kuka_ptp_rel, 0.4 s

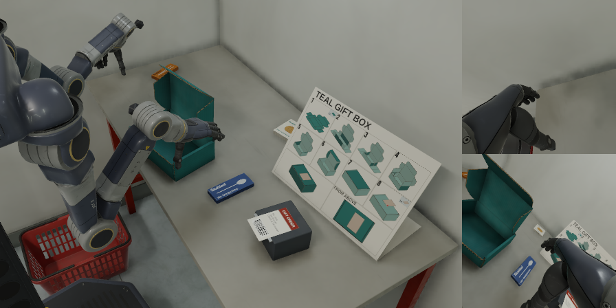R joints -36 10 34 130 3 -94 -11, 426 -152 1002, 14 3 -99, 97 21 14, 96, tips 15 -20 119, 21 113 119, 4 114 121, -12 115 117, -28 112 97. L joints 29 50 -9 50 -30 -93 79, 523 543 902, 0 0 -100, 27 -96 0, 90, tips 15 6 124, 21 -100 125, 4 -99 125, -12 -100 122, -28 -99 105. Torso joints 633. Base. Camera -60 -914 1774, 47 59 -66, 78 -62 0

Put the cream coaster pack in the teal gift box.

R: PTP_REL {A1 0.26, A2 0.52, A3 0.10, A4 -0.89, A5 0.01, A6 0.19, A7 -0.40}
L: PTP_REL {A1 -0.32, A2 0.61, A3 -0.05, A4 -1.40, A5 -0.03, A6 0.38, A7 0.51}
L: GRIP(89.8)
SET_base({forward 13.3, left -2.1, turn_left 0.02})
